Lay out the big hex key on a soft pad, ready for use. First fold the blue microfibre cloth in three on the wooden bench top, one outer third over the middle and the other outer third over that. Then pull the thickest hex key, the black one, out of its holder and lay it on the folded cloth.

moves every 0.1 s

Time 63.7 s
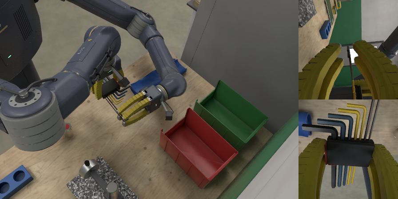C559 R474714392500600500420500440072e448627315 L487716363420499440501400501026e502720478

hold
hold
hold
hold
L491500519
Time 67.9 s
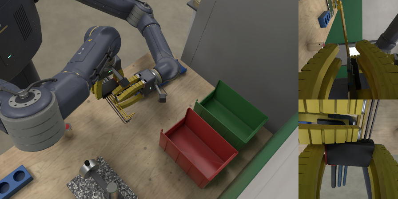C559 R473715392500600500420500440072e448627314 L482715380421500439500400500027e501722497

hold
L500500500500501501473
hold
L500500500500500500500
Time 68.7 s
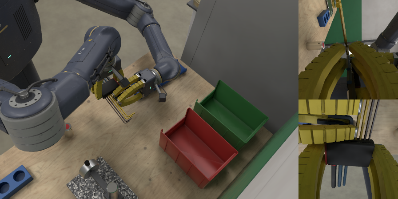C559 R473715392500600500420500440072e449628314 L482715380420500440500400500004e501722497

hold
hold
hold
L506500491
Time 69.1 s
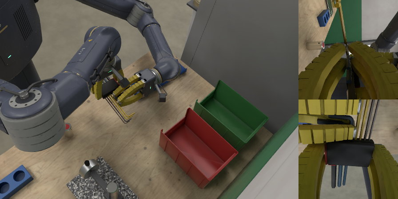C559 R473715392499600500420500440072e448628314 L482715380420500440500400500003e501722497

L513499483
L517500478
L517501478
L517500478
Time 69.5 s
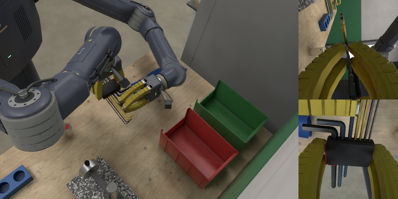C559 R474715392500600500420500441072e448627314 L487715373420499440501400500002e503720488

L516500478500499499520
L510500485
hold
L501500498500499500500
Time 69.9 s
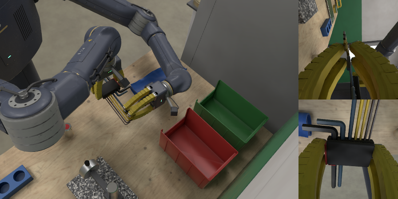C559 R474715392500600500420500440072e448627314 L492715367420500440500400500014e504718481

hold
hold
hold
hold
L489500519
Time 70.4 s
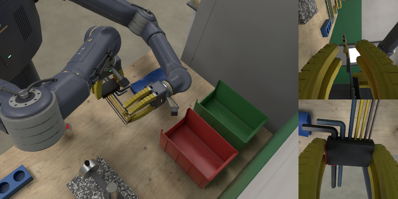C559 R473715392500600500420500440072e448627314 L492715367420500440500400500027e504719481

L479500537
L478500539
L483499528
L490499515
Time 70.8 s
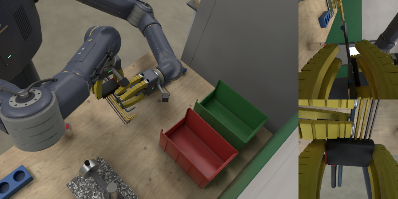C559 R474715392500600500420500440072e448627314 L484715381421500439500400500027e501721498

L497499506
L500500501
L500500500500500500473
hold
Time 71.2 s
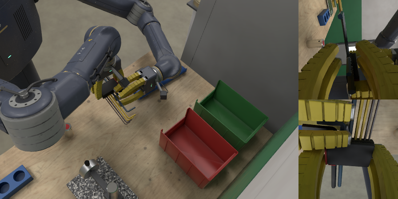C559 R473715392500600500420500440072e448627315 L483714382421500439500400500027e500721499

hold
hold
hold
hold
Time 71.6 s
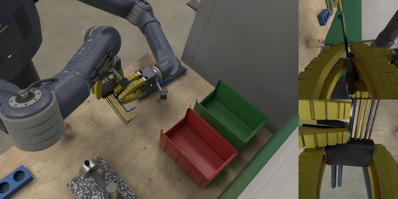C559 R473715392500600500420500440072e448627314 L483714382421500439500400500006e500721499

hold
hold
hold
hold
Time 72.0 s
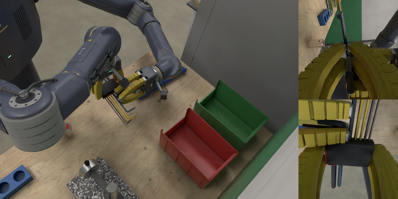C559 R473715392499600500420500440072e448628314 L483714382420500439500400500004e500721499

L506501492
L512501484
L517501478
L519500476
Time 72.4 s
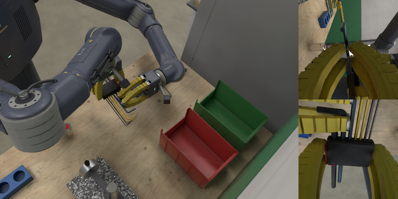C559 R474715391500600500419500441072e448628314 L487715378420500440501400500004e502720493

L519500475
L517501477500499499520
L511501485
hold
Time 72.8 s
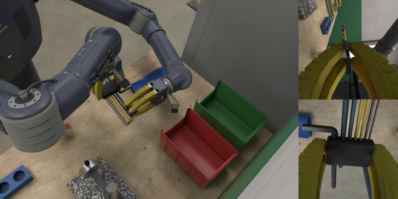C559 R474715392500600500419500441072e448628314 L493715369420500440500400500004e504718483

L502500497
hold
hold
hold
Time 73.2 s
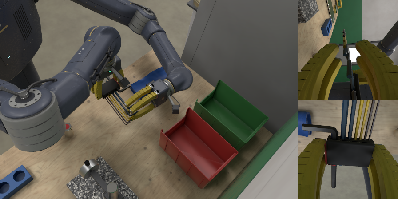C559 R473715392500600500420500440072e448627314 L493715369420500440500400500027e504718483

hold
L490499519
R500499500499500499500 L481498537
L481498540
